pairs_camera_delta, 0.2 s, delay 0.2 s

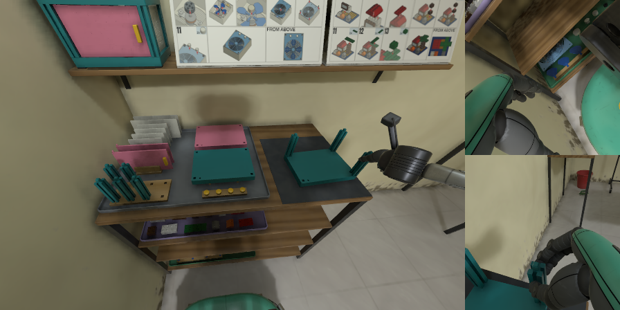R 444 12 527, -5 10 99, 99 -12 6, 15, tips 15 33 124, 23 62 125, 7 62 125, -10 43 56, -22 41 51. L -260 653 487, -8 69 72, 1 72 -69, 96, tips 15 12 123, 21 -106 124, 4 -106 125, -13 -107 122, -28 -104 102. Base. Head -6 36. Camera 1280, 2 -72 -70

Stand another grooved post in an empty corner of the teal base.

R: position x=+0 y=+5 z=+5 rotation rx=-0.2 ry=+0.0 rz=+0.0 grip=-14 thumb thumb_x=+0 thumb_y=+15 thumb_z=-4 index index_x=-1 index_y=-7 index_z=-2 middle middle_x=+0 middle_y=-7 middle_z=-3 ring ring_x=+0 ring_y=+0 ring_z=+0 little little_x=+1 little_y=-1 little_z=+1 | L: position x=+0 y=+0 z=+0 thumb thumb_x=+0 thumb_y=+0 thumb_z=+0 index index_x=+0 index_y=+0 index_z=+0 middle middle_x=+0 middle_y=+0 middle_z=+0 | base forward=+0 left=+0 turn_left=+0.0
